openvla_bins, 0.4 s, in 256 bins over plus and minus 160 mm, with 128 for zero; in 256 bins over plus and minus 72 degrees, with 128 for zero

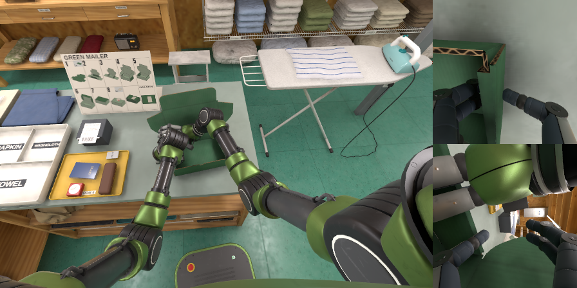R -220 -22 874, -97 20 15, -23 -50 -84, 58, tips 0 -34 141, 12 41 142, -12 41 142. L -204 82 930, 5 37 93, -98 19 -2, 7, tips 0 4 128, 12 -20 130, -12 -20 130. Base. Camera 850, 0 -53 -85

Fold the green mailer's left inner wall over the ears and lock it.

128 113 105 128 128 128 190 128 128 128 128 128 128 128 128 128 128 109 98 128 128 128 98 128 150 130 128 117 134 128 117 132 128 128 128
